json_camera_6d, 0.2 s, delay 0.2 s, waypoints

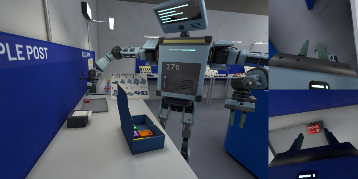R -458 41 1272, -27 95 17, -26 -25 93, 71. L 519 178 664, -15 99 0, -91 -14 39, 30. Base. Camera 460, 3 -97 -25
{"right": {"position": [-0.458, 0.041, 1.272], "rotation": [-0.924, -0.211, -0.318, -0.265, -0.245, 0.933], "gripper": 0.071}, "left": {"position": [0.519, 0.178, 0.664], "rotation": [-0.391, -0.053, -0.919, -0.909, -0.135, 0.394], "gripper": 0.030}, "base": [0.000, 0.000, 0.000]}

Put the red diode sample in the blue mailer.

{"right": {"position": [-0.459, 0.059, 1.276], "rotation": [-0.925, -0.209, -0.318, -0.265, -0.248, 0.932], "gripper": 0.067}, "left": {"position": [0.518, 0.178, 0.664], "rotation": [-0.391, -0.053, -0.919, -0.909, -0.135, 0.395], "gripper": 0.030}, "base": [0.000, 0.000, -0.001]}
